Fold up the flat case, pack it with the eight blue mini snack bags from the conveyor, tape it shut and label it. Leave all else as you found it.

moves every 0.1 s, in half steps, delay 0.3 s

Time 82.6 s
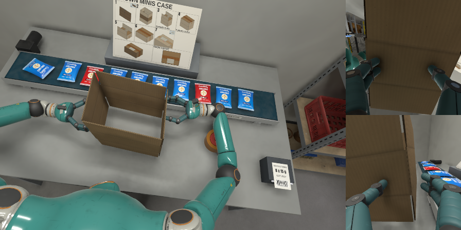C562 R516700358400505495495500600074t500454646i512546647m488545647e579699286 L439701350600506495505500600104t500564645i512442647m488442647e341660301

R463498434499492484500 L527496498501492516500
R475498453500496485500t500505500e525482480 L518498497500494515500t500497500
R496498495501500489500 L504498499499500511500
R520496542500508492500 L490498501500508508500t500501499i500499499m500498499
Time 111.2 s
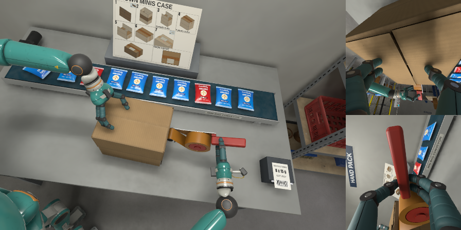C562 R570685317507510599526596489016t500484645i512516646m488518646e509687212 L467683341544583467551507586090t500555645i512448646m488447647e367628358

R497502505503498516500
R497500505503498516500i500478490m500473488
R499498504505500515500
R501500504505500515500
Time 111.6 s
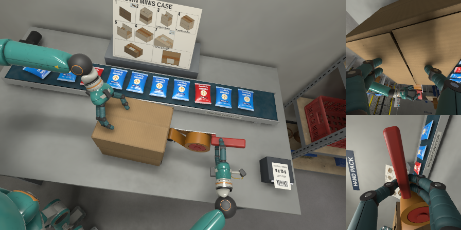C562 R571686317507509599518598490016t500484645i512515646m488519646e508688212 L467683341544583467551507586090t500554645i512447647m488447647e367628358

R499494504502498514500
R499484503501498510500
R499472503
R499460503499500498500
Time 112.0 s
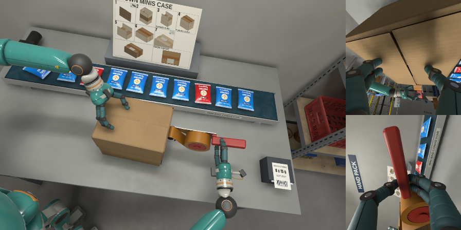C562 R571686317506508599511599492016t500484645i512516646m488519646e508688213 L467683341544583467551507586090t500554645i512447647m488447647e367628358

R503450501499500490500 Lt500502500i500498500
R503446501497500484500
R502456499498500486500
R500478500500500494500
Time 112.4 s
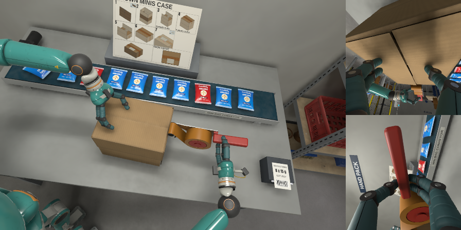C562 R571678317506508599514599491016t500484645i512516646m488518646e510684213 L467683341544583466551507586090t500554645i512447647m488447647e367628358

hold
hold
R503500501501500502500
R497488503498500494500
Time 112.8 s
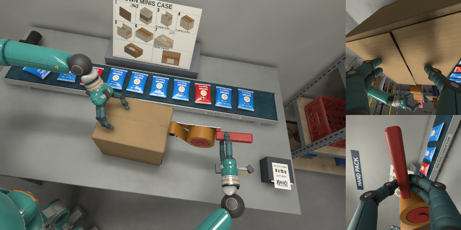C562 R571672317507509599521597490016t500484645i512516646m488518646e511682212 L467683341544583467551507586090t500554645i512447647m488447647e367628358

R489464506496500480500
R476436510495498464500 Lt500503501
R464416511492498448500e515456474
R450406514489500438500e515444468
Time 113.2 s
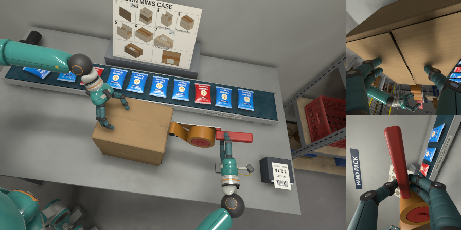C562 R570669317507510599528595488016t500484645i512516646m488518646e512680211 L467683341544583467551507586090t500554645i512447647m488447647e367628358

R437408514486500435500e513442469
R426416517485500433500 Li500499500
R416430518486500435500 Lt500504500
R405436519488498435500
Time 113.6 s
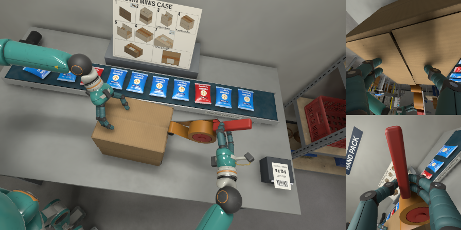C562 R559649320512514598567572481016t500484645i512516646m488518646e514669205 L467682341544583467551507586090t500554646i512447647m488447647e367628358

R400452521487498433500 Lt500504499
R396466524487498433500
R393476525485498433500
R395488525486500437500
